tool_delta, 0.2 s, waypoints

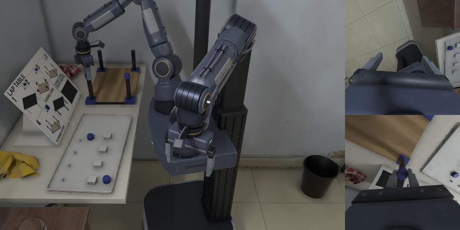R -408 767 1374, 0 100 0, 52 0 -85, 29. L 47 649 657, 0 100 0, -89 0 45, 110. Base. Camera 918, 0 59 81, 100 0 0

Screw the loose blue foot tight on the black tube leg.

R500500500500500501512 L500500500 B500500500
